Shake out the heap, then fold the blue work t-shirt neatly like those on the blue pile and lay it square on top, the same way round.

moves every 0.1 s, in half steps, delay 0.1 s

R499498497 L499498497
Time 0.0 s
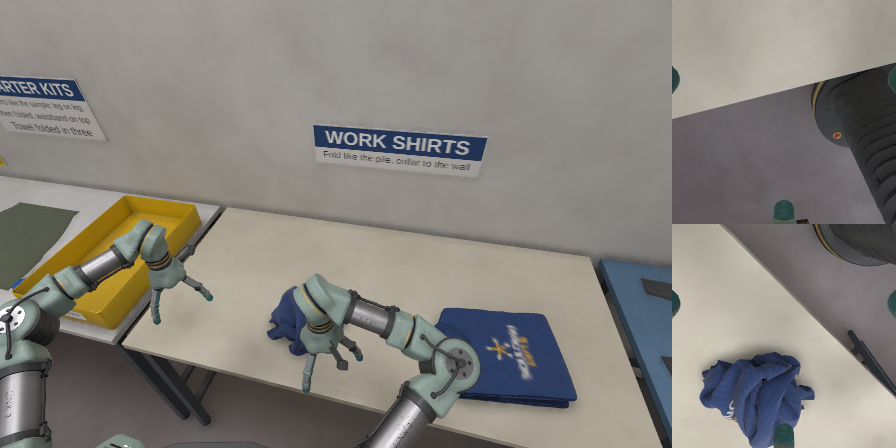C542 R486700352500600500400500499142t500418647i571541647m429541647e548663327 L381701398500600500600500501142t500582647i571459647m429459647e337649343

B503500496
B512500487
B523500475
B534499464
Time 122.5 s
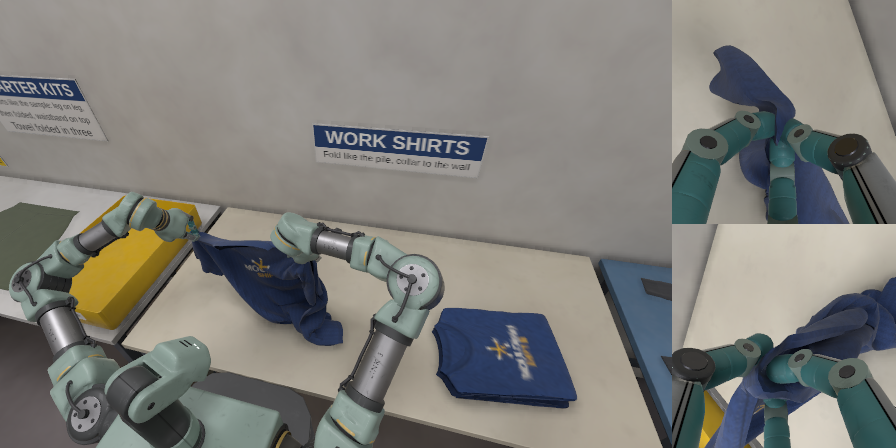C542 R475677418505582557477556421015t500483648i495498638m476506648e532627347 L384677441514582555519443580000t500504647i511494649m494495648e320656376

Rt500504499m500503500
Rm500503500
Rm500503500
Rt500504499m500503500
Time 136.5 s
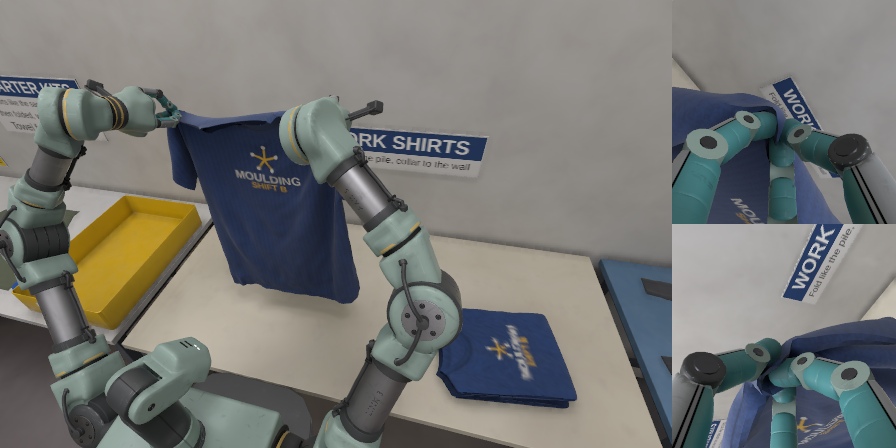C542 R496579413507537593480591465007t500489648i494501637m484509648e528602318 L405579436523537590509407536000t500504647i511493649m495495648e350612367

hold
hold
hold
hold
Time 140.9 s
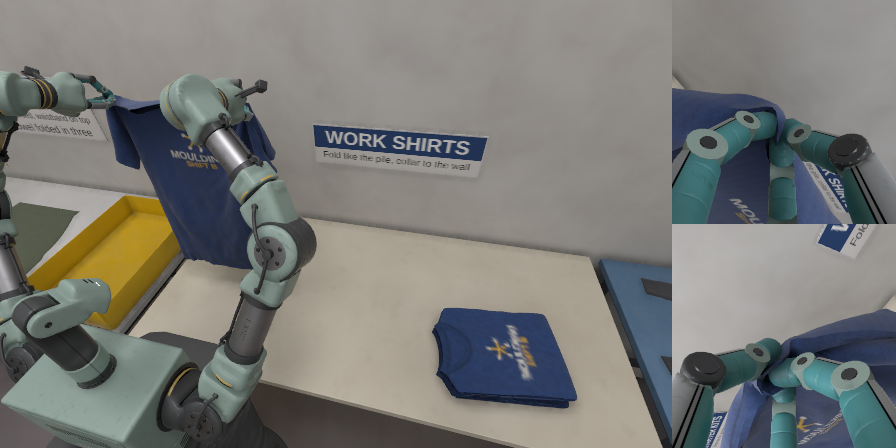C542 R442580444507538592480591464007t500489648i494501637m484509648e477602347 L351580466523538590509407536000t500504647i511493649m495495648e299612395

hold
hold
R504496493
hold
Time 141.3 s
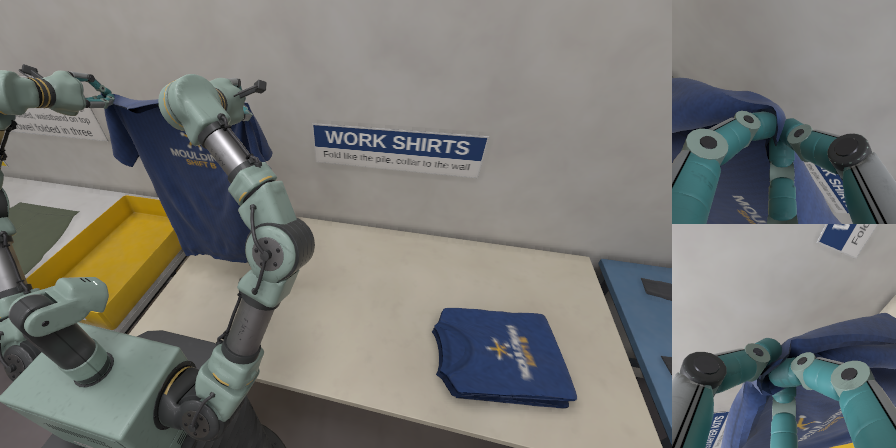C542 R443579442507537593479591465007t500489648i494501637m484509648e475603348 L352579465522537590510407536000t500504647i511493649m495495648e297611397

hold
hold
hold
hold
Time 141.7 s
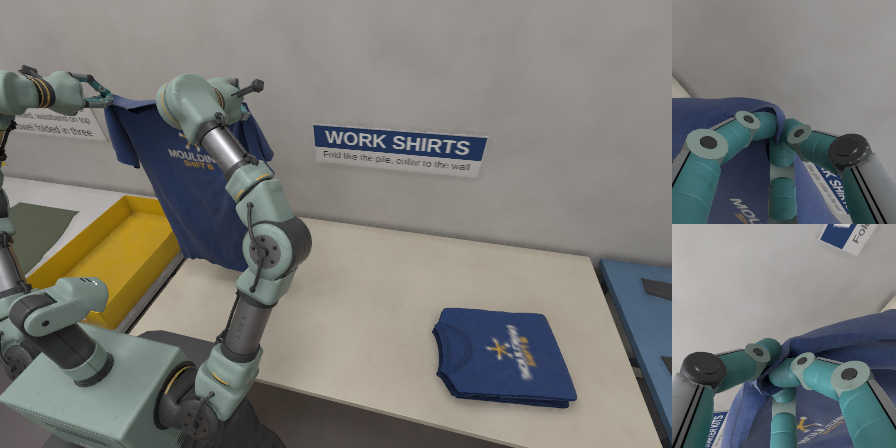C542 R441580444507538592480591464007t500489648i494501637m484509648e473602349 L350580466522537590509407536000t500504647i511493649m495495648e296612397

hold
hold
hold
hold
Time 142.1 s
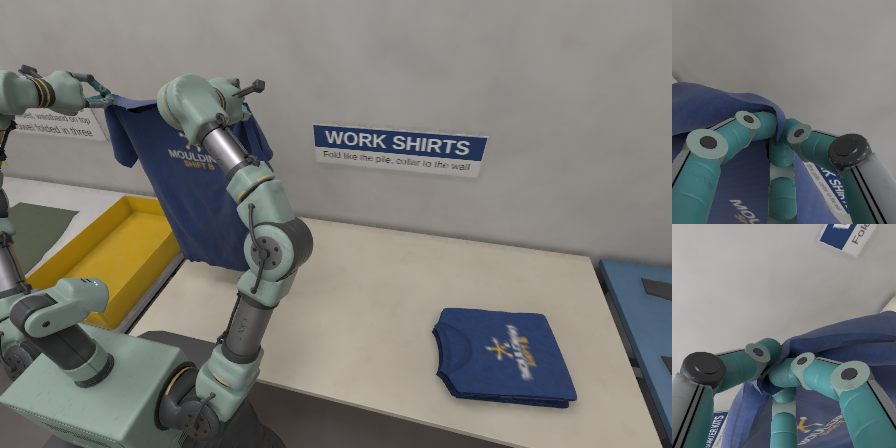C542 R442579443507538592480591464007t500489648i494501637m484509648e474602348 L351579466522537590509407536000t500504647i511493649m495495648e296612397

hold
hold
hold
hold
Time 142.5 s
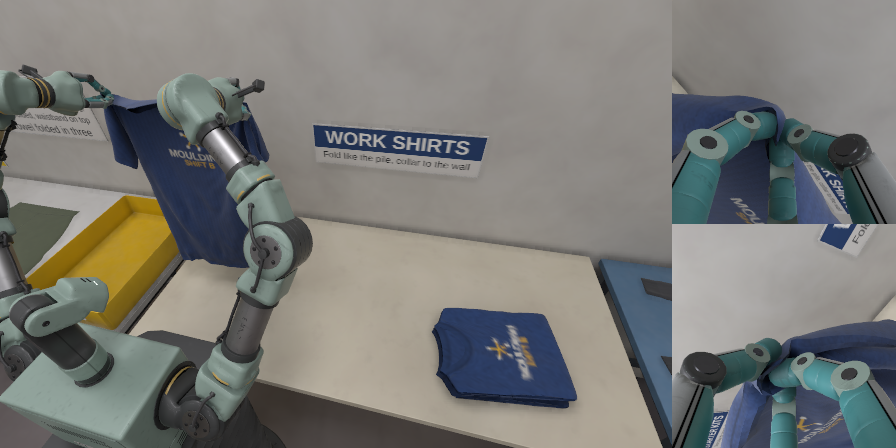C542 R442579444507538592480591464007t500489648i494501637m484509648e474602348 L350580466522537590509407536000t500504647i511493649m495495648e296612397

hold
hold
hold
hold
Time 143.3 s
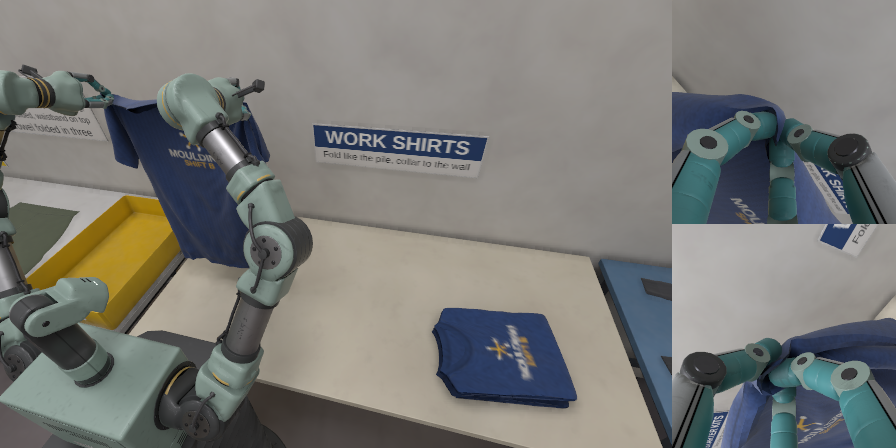C542 R442579443507538592480591464007t500489648i494501637m484509648e474602348 L351579466522537590509407536000t500504647i511493649m495495648e296612397

hold
hold
hold
hold
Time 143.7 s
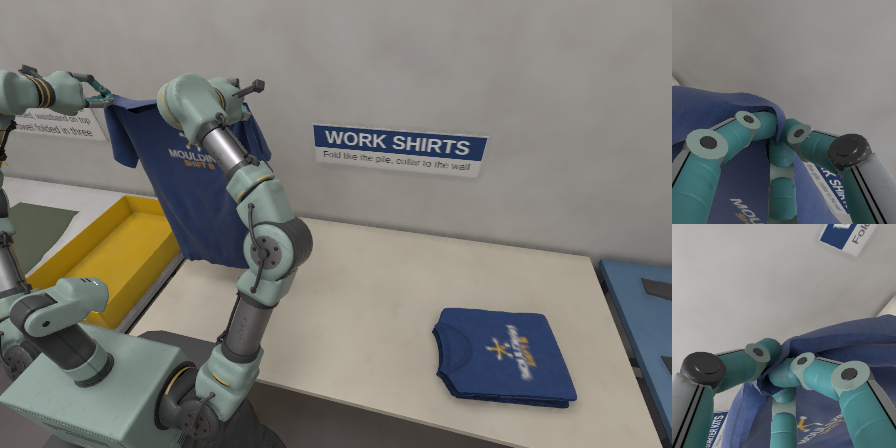C542 R442579443507538592480591464007t500489648i494501637m484509648e474602348 L351579466522537590509407536000t500504647i511493649m495495648e296612397

hold
hold
hold
hold
hold
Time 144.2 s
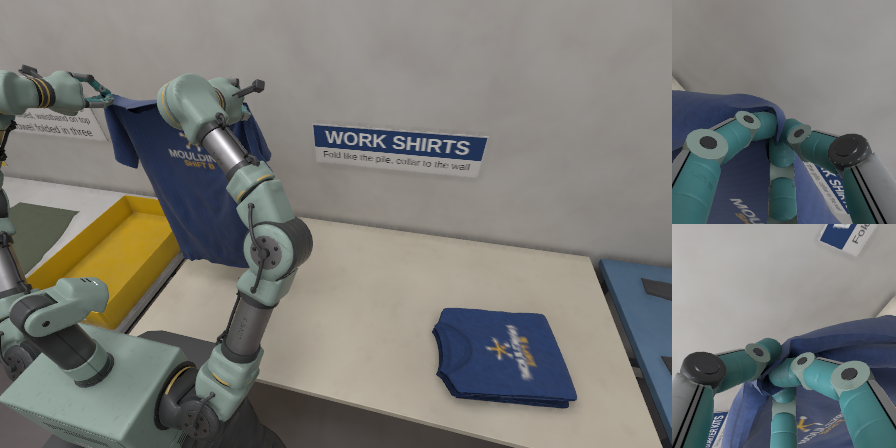C542 R442579443507538592480591464007t500489648i494501637m484509648e474602348 L351579466522537590509407536000t500504647i511493649m495495648e296612397

hold
hold
hold
hold
hold
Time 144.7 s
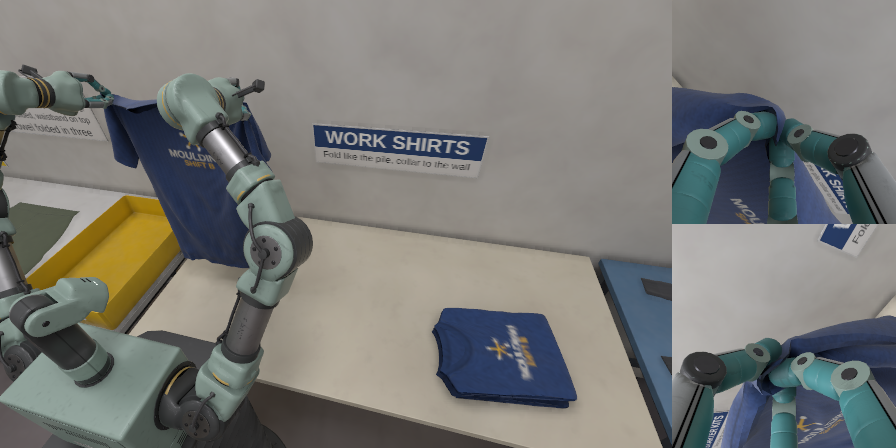C542 R442579443507538592480591464007t500489648i494501637m484509648e474602348 L351579466522537590509407536000t500504647i511493649m495495648e296612397

hold
hold
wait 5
R485504517504494498500 L478502475495496492500
R467510539508488495500 L455508454491492488500
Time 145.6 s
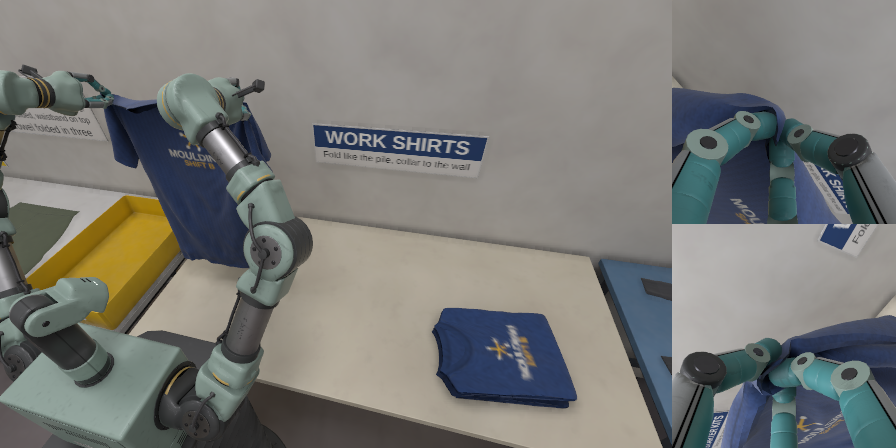C542 R442579443507538592480591464007t500489648i494501637m484509648e474602348 L351579466522537590509407536000t500504647i511493649m495495648e296612397

R453516558510484492500 L436512436485490482500
R443518564511482490500 L430516430485490479500
R442518565512480488500 L432518431483490478500
R443520564513480489500 L438518432483488478500
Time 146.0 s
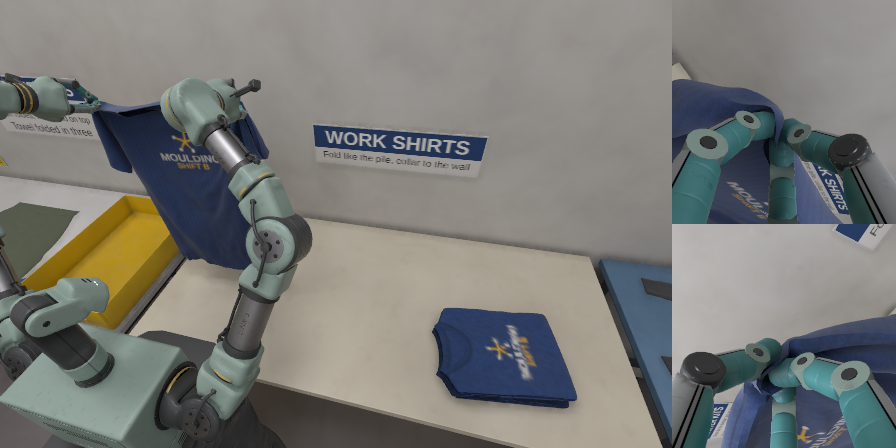C542 R436582451502534594485593466007t500489648i494501637m484509648e472604354 L343581459522541589500409542000t500504647i511493649m495495648e289613393

R444518562513480489500 L446518435482488480500
R443520559512480491500 L453516434484488481500
R442520558512480491500 L462516435482488480500
R440520557512482491500 L467518438482488480500
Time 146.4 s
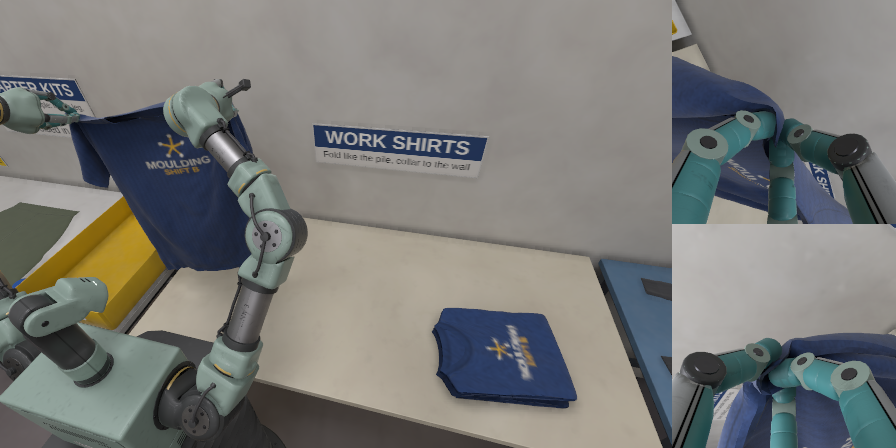C542 R427585461493528596494596471007t500489648i494501637m484509648e470608362 L334585449521546586487414549000t500504647i511493649m495495648e281614388

R438522556514484492500 L473518440481490477500
R437524553514486492500 L477520442481490477500
R434526551515488495500 L480522444479490476500
R434526551515488495500 L482524445478490478500
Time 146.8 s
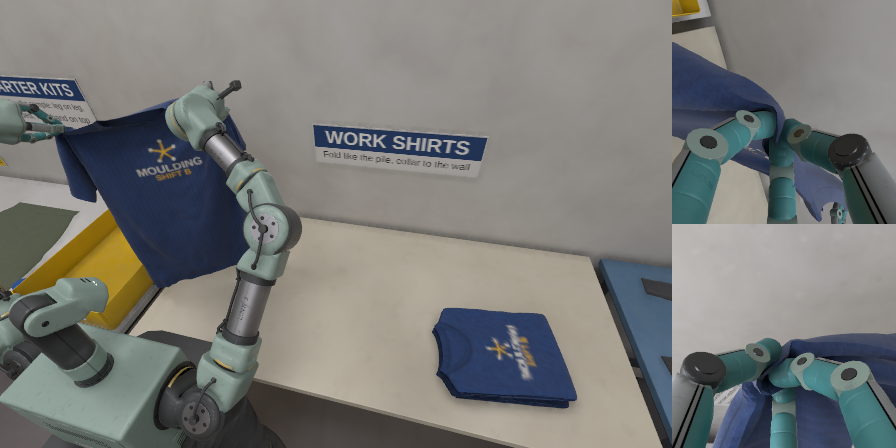C542 R417588471486523596501597477007t500489648i493501637m484509648e466612370 L329588440522551583474421556000t500503647i511494649m495495648e277615384

R432526550515488495500 L485524444478492478500
R433526549515488495500 L486522445478492478500
R430524546515490495500 L487522448479492476500
R429524544515490495500 L491520450479492476500
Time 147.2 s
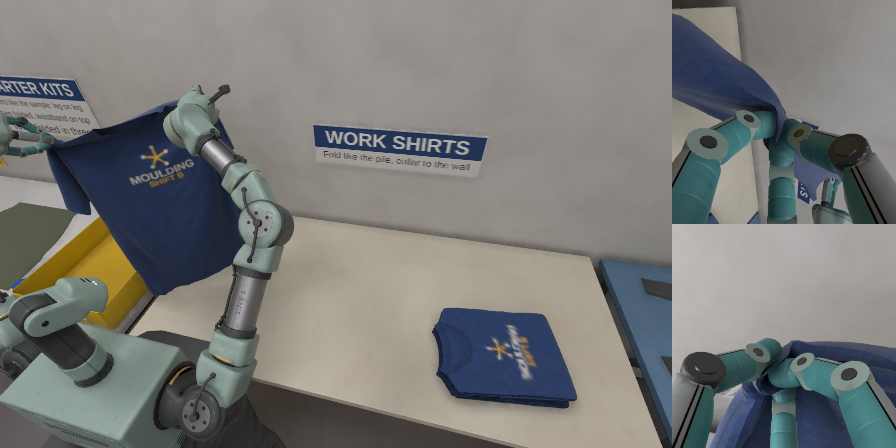C542 R406592479480516597505599485008t500489648i493501637m484509648e461616377 L326593432525557578462432562000t500503647i511494649m495495648e273616382

R428520543515490495500 L494518452479492476500
R428518543515490495500 L495514455479490476500
R427516540515490495500 L500512458478490478500
R425512539515490498500 L503510460477488479500
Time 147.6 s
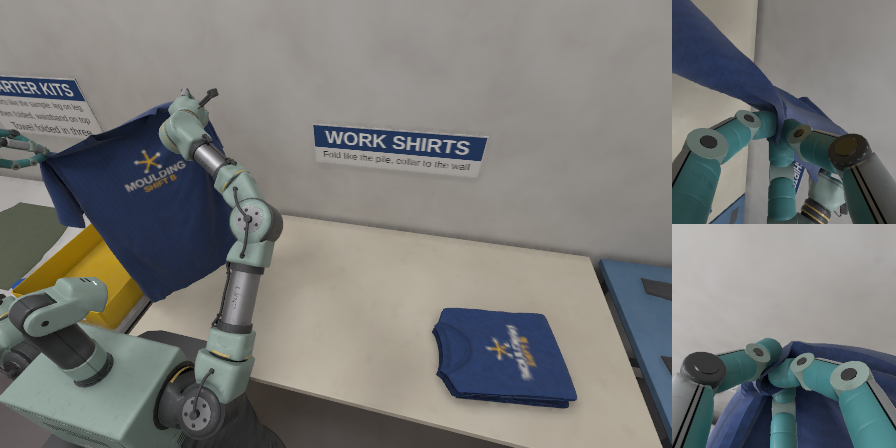C542 R394596487475510596509599492008t500489648i493501637m484509648e454620384 L324596425529562573451445567000t500503647i512494649m495495648e270618380

R424510536515490498500 L509508461477488479500
R423508535516492500500 L516506463475486480500
R421508534516492500500 L523504465475486480500
R420508531516492500500 L530504466475486480500
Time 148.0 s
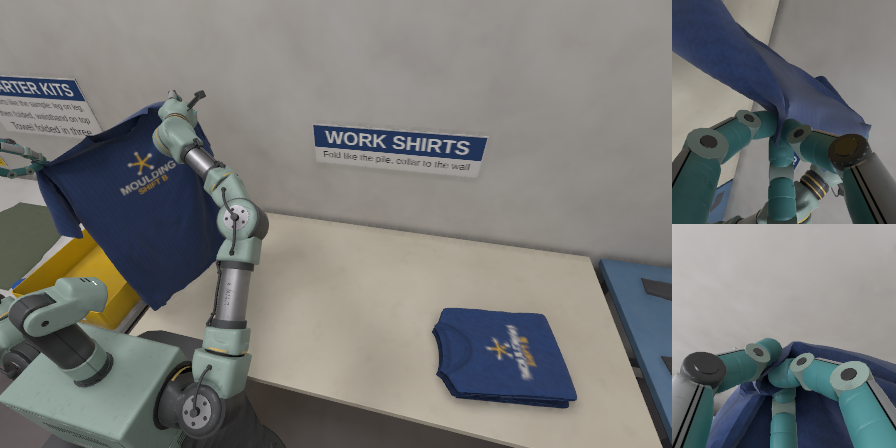C542 R382598493470503595511599500008t500489648i493501637m484509648e444625390 L325598419532567567441459569000t500503647i512494649m495495648e270618379

R420508531516492500500 L534502467477486479500
R419506530519492500500 L537502469477486479500
R417504529519492500500 L543500472477486479500
R419502526516494500500 L544500473476486481500
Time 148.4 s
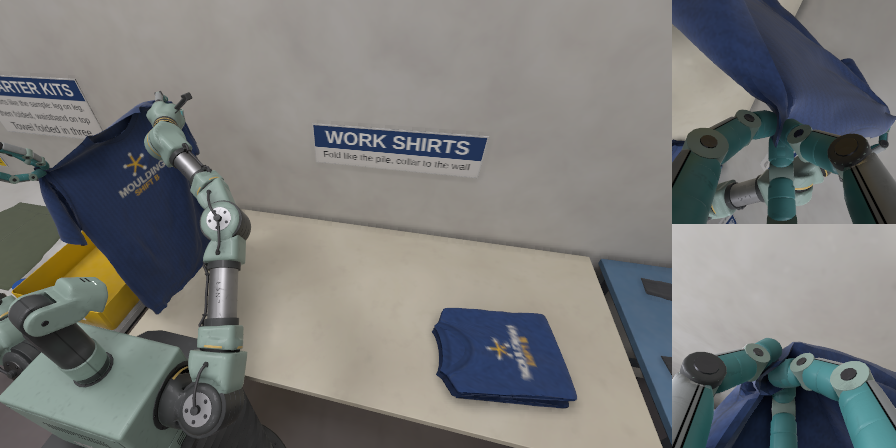C542 R369599499466495594511599509008t500489648i493501637m484509648e432630394 L330599415535571561432475569000t500503647i512494649m495495648e273616380

R441500516512496500500 L535498481482490487500
hold
hold
hold
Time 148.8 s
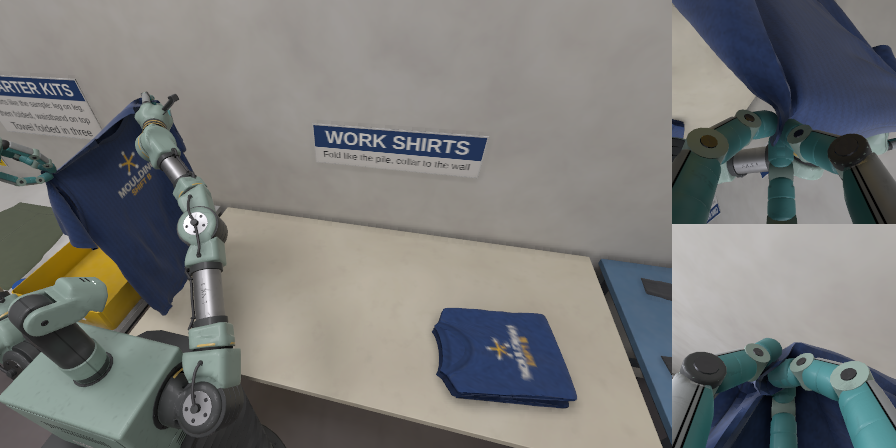C542 R358600503463489592511598516008t500489648i493500637m484509648e418635395 L335600412537574555426488566000t500503647i512494649m495494648e276614382

R503498495502500501500
hold
hold
hold
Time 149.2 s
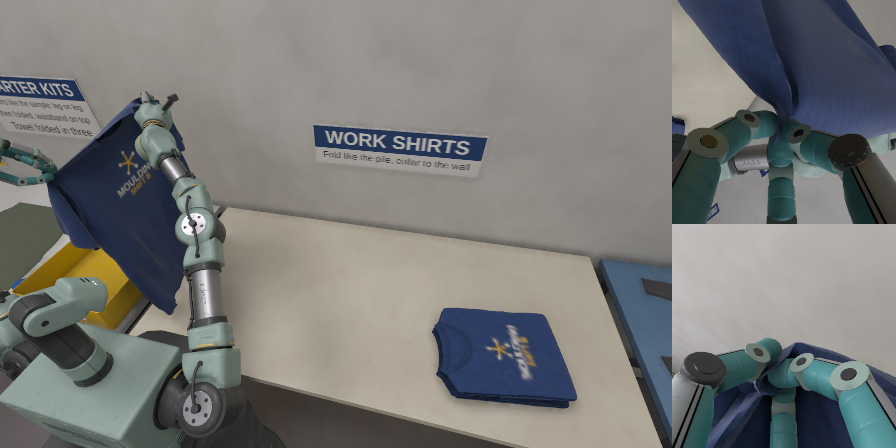C542 R358599503463488592510598517008t500489648i493500637m484509648e417635395 L336600412537575555426488566000t500503647i512494649m495494648e276614383

hold
R504498493
hold
hold
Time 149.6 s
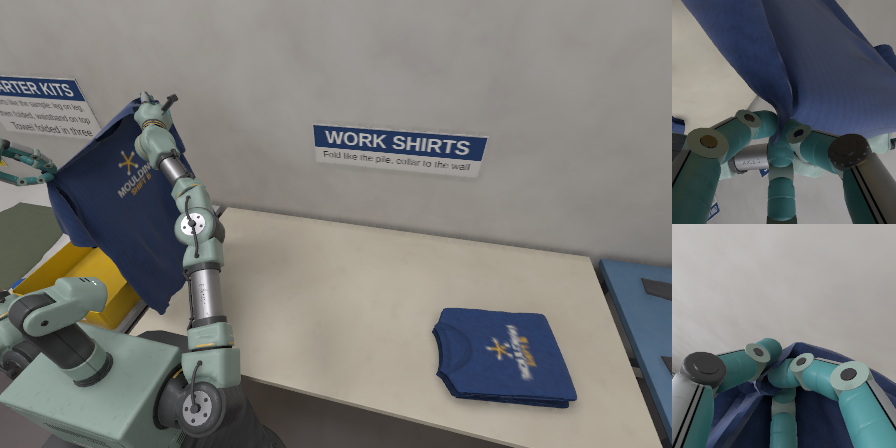C542 R358600503463488592510598517008t500489648i493500637m484509648e417635395 L335600412538575555426488566000t500503647i512494649m495494648e276614383

hold
L501498494
hold
hold
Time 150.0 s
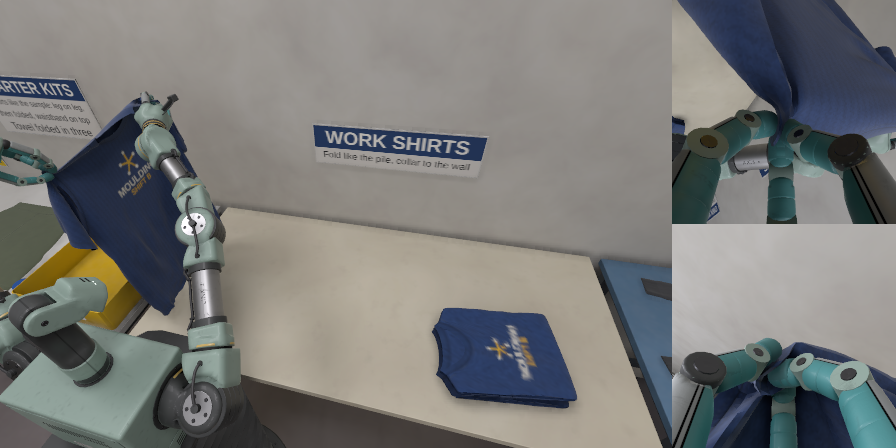C542 R358600503463488592510598517008t500489648i493500637m484509648e417635395 L335600412537575555426488566000t500503647i512494649m495494648e276614383

hold
hold
hold
hold
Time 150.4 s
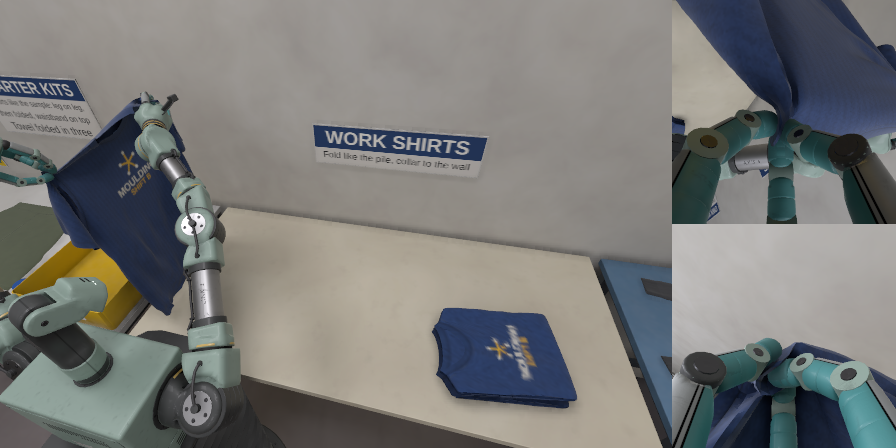C542 R358600503463488592510598517008t500489648i493500637m484509648e417635395 L335600412538575555426488566000t500503647i512494649m495494648e276614383

hold
hold
hold
hold
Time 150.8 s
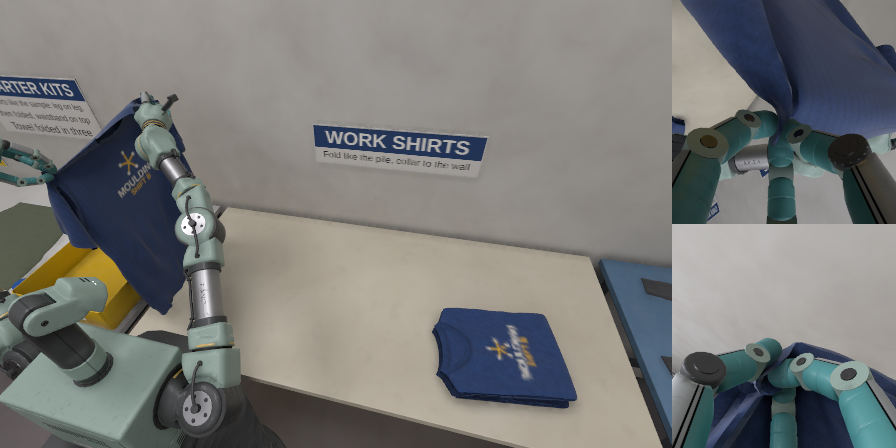C542 R358600503463488592510598517008t500489648i493500637m484509648e417635395 L335600412538575555426488566000t500503647i512494649m495494648e276614383

hold
hold
hold
hold
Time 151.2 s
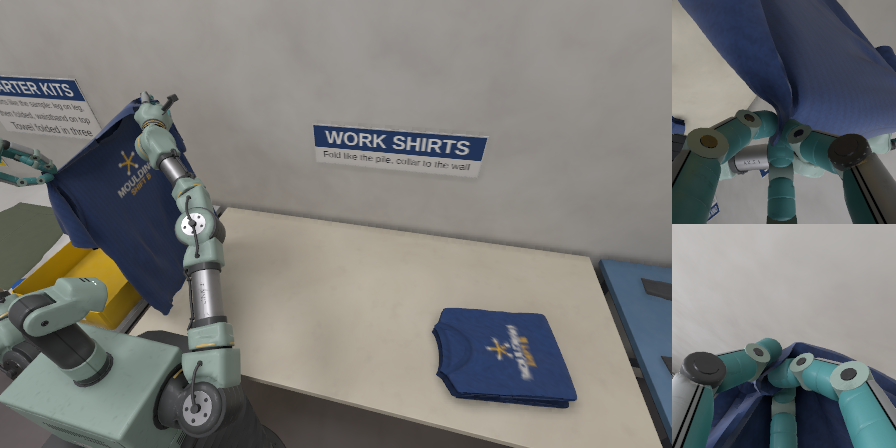C542 R358600503463488592510598517008t500489648i493500637m484509648e417635395 L335600412538575555426488566000t500503647i512494649m495494648e276614383

hold
hold
hold
hold
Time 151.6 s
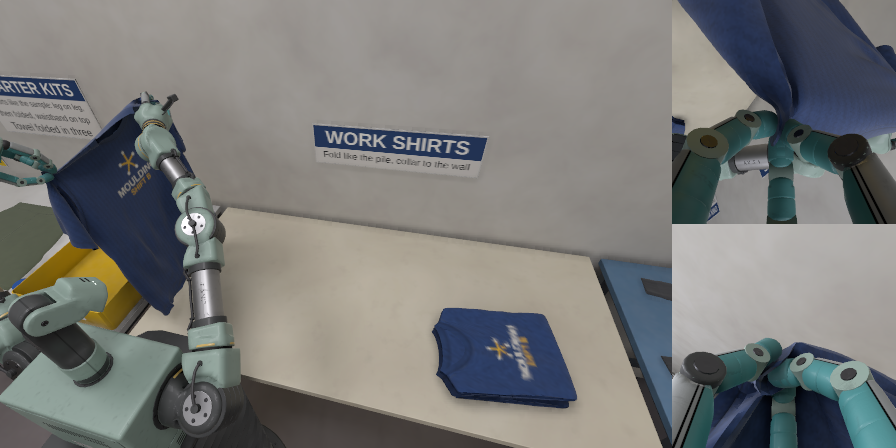C542 R358600503463488592510598517008t500489648i493500637m484509648e417635395 L335600412538575555426488566000t500503647i512494649m495494648e276614383

hold
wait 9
R504502493 L503500495
R504526493498500499500 L503524495499500497500
R506552494495500497500 L503550495
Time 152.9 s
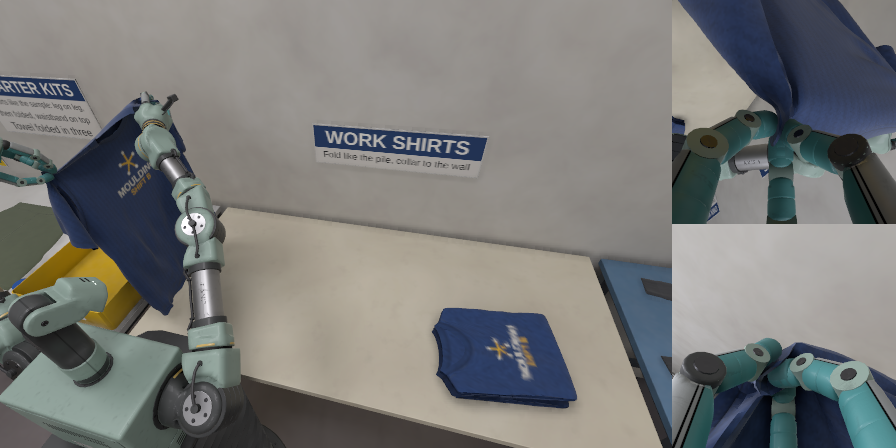C542 R358600503463488592510598517008t500489648i493500637m484509648e417635395 L335600412538575555426488566000t500503647i512494649m495494648e276614383

R508570495490500497500 L505568496
R510576495489500496500 L508574495498500496500e472554535
R517568491487500494500 L516568493496502495500e478548533
R526562488486502492500 L526560488494504494500e488542535
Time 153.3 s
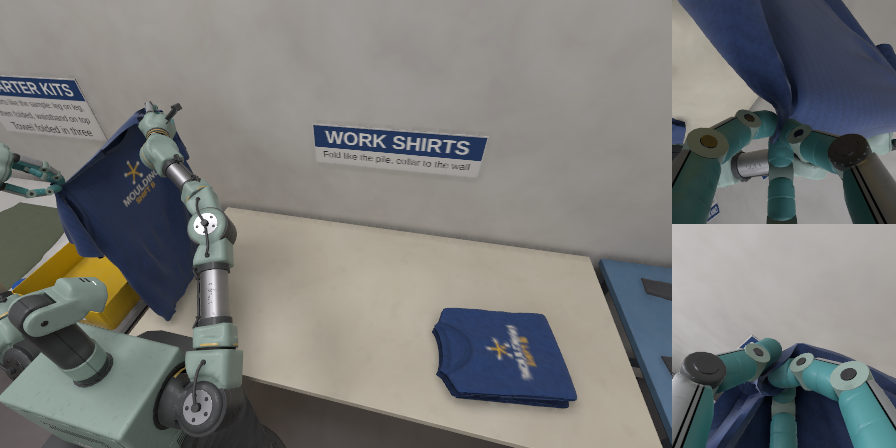C542 R359608503463492592512598513008t500489648i493500637m484509648e424637397 L336609412539574555426489566000t500503647i512494649m495494648e273620388

R551550482486502489500e564492499 L548552482494504494500e512530547
R572546478486504489500 L569546479492504493500
R588544474484504488500 L584546476492504493500
R594548475484504488500 L590546475491506492500
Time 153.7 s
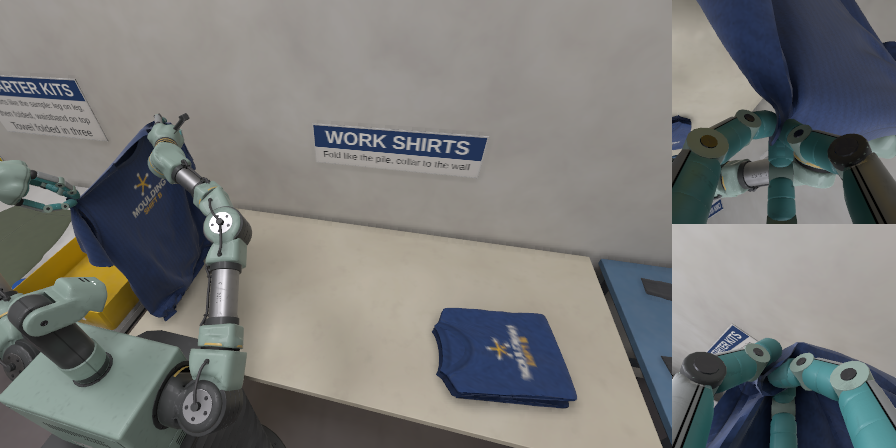C542 R364618501463500593517598506008t500489648i493500637m484509648e434637398 L341618410542574552426494567000t500503647i512494649m495494648e273625394

R592552476482502487500 L588552474491506492500
R585558474482502484500 L583558475488506493500
R580562476482502484500 L580564476488506493500
R580568476482502484500 L577568477488506493500
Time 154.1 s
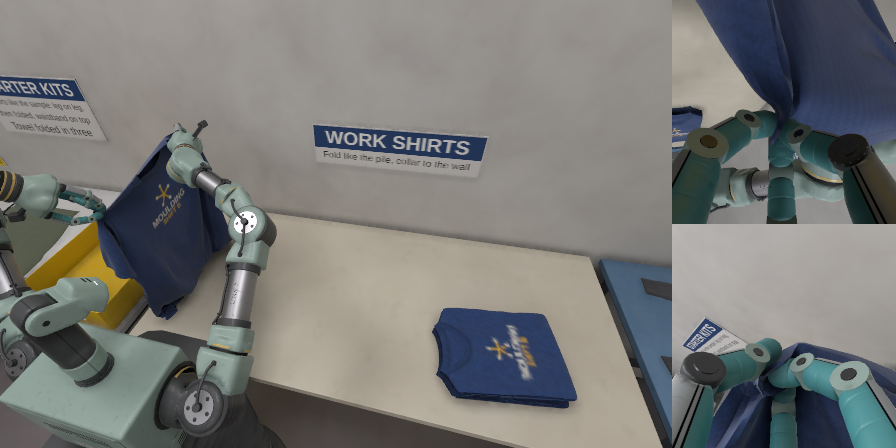C542 R378626498465511593523597497008t500489648i493501637m484509648e448636396 L355626407546575548428500569000t500503647i512494649m495494648e282627403

R580572476483502485500 L577572477490506494500
R582576477483502485500 L579576478490504494500
R582578477482504484500e562508482 L579578478490504494500
R582580477482504484500e560508482 L579580478490504494500
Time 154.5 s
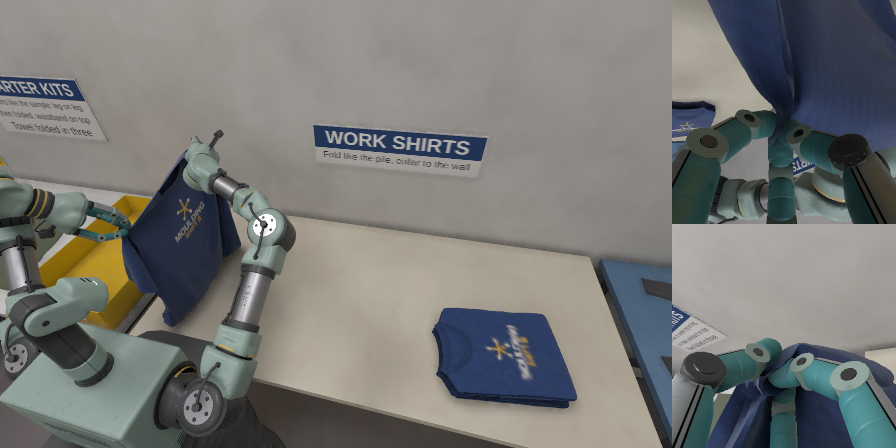C542 R389637494467522592531595488008t500489648i493501637m484509648e460636393 L367637404550576542430506571000t500503647i512494649m495494648e293632413

R579582478480504486500e556508480 L577582477490506494500
R579582478482502487500 L577582477487506494500
R579582478480502486500 L578582475488506493500
R579582478482502484500 L577580477487504494500e591562546
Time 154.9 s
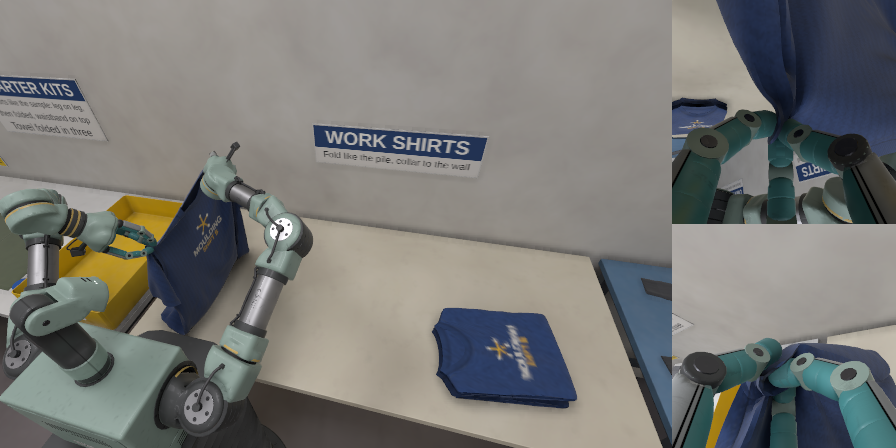C542 R402650491471533590537590479008t500489648i493501637m484509648e469637390 L379650401553576537432512572000t500503647i512494649m495494648e305638422

R579580478480502486500 L577580477490504494500
R579578478482500487500 L577578477490504497500
R581576479481500489500 L577578477490506497500
R581576479481498489500 L580576476490504497500
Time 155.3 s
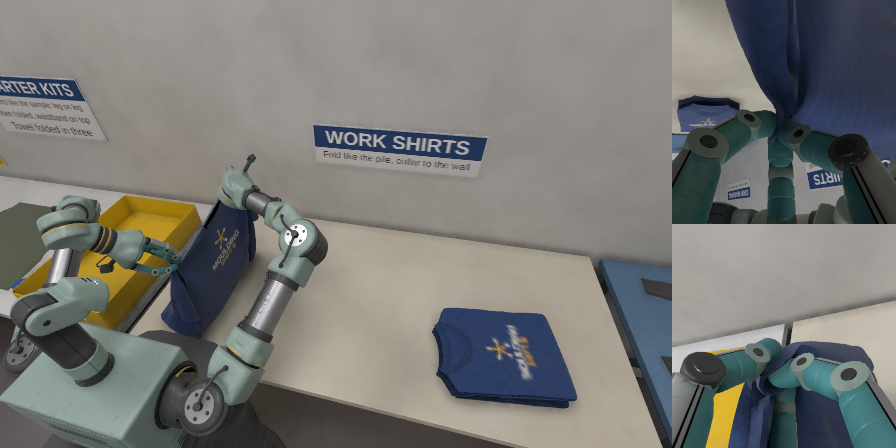C542 R414663488475543587544585470008t500489648i493501637m484509648e478640386 L391663398556577531434519573000t500503647i512494649m495494648e320647428

R581576479480498490500 L580576476490504497500
R579576478482498491500 L579576478491504495500
R579576478482498491500 L577578477491504495500
R578576479482498491500 L577578477490504497500
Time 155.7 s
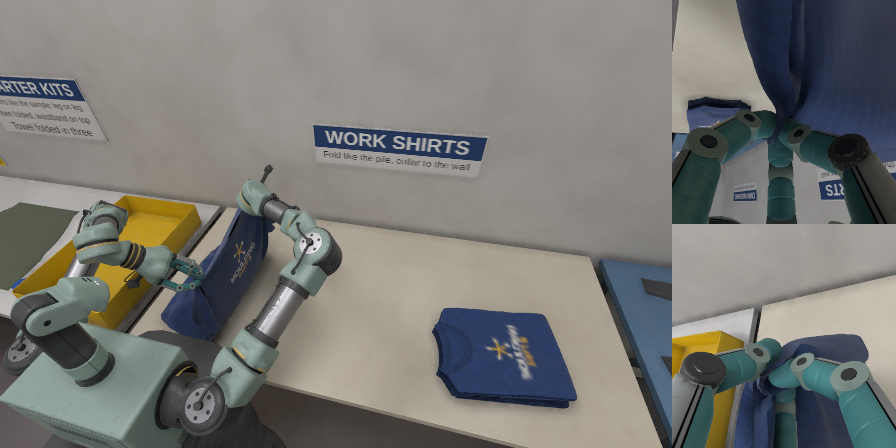C542 R426675485476553582548579462008t500489648i493501637m484509648e486644383 L404675394558577526436523573000t500503647i512494649m495494648e333655431

R578576479480498490500e534524483 L577578477490504497500
R578576479480498490500 L576576478490504497500
R578574479480498490500 L575576480491504495500
R575574480482496491500 L575576480490504497500
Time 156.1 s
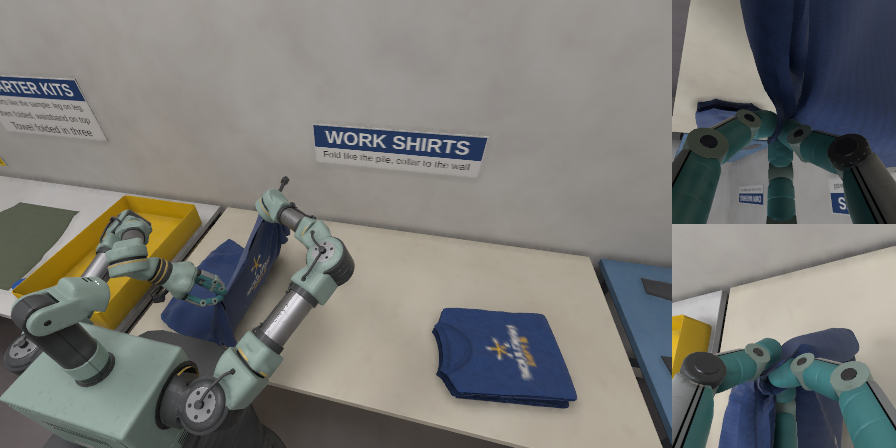C542 R439688482478562575552573455008t500489648i493501637m484509648e492648380 L416688391560577521438528573000t500503647i512494649m495494648e344666432

R575572480482496491500 L575576480490504497500
R572574481482498491500 L575576480490504497500
R572572481482498491500 L572574481491504495500
R570570481482498491500 L571574480493504496500
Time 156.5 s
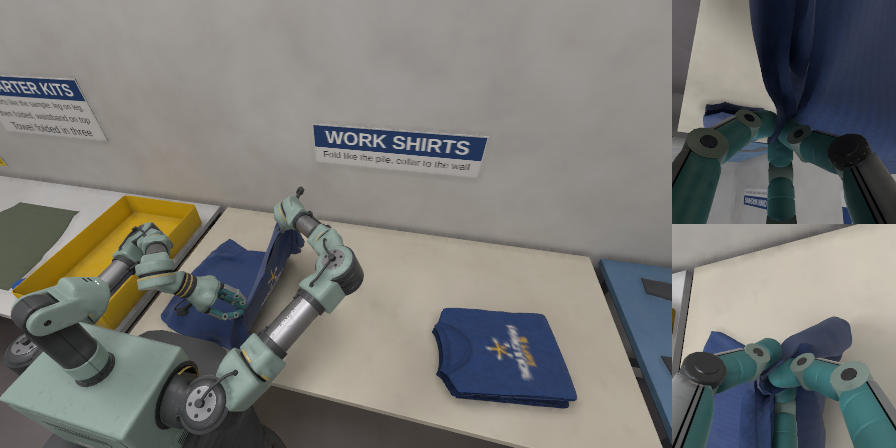C542 R451700479480570569556566450008t500489648i493501637m484509648e497652377 L428700388561577516440533572000t500503647i512494649m495494648e353677431

R570568481483498490500 L570572481493504496500
R568568480485498491500 L570570481492502498500
R568568480485498491500 L569570483494502499500
R570568481486498492500 L569570483493502500500
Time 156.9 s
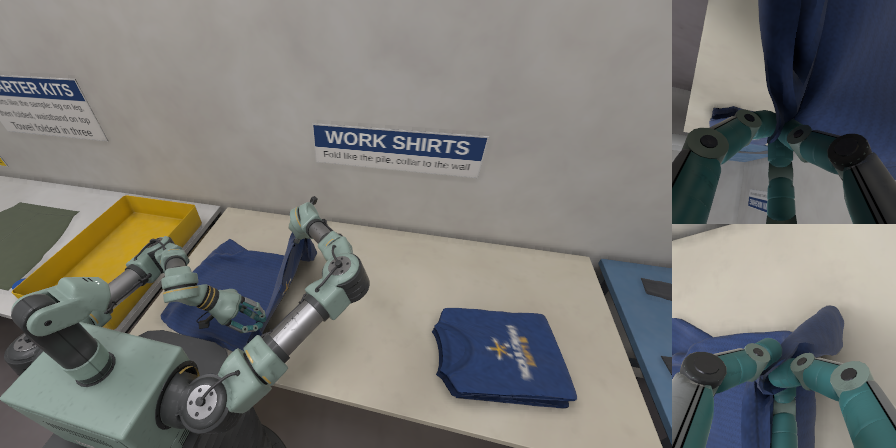C542 R462711476483577561560558445008t500489648i493501637m484509648e500657375 L440711385563577511442537572000t500503647i512494649m495494648e360689428

R567566482486496492500 L569570483494504499500
R567566482488498493500 L567568482494504499500
R567566482488498493500 L566568484494502499500
R565566481488498493500 L566568484494502499500
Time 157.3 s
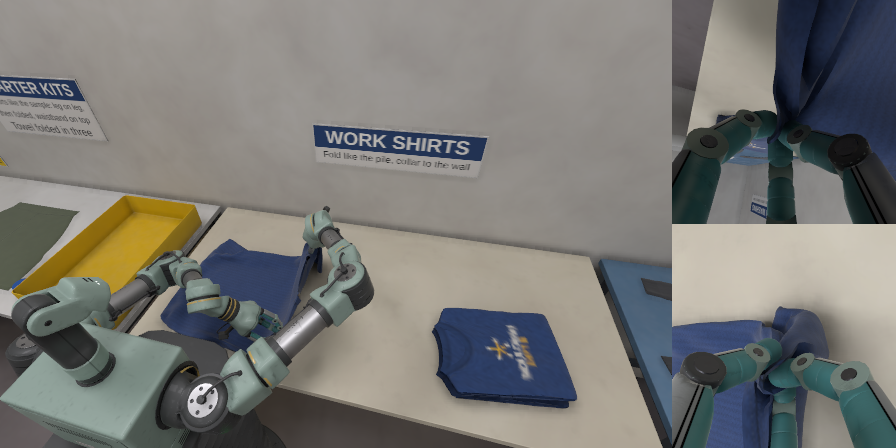C542 R473722474485582555563551442008t500489648i493501637m484509648e502662374 L451722382563577507443540571000t500503647i512494649m495494648e366700423

R564564483486498492500 L563568484493502500500
R564564483486498492500 L563568484
R563562484485498493500 L563566484493502500500
R562562482485498493500 L563566484494504499500
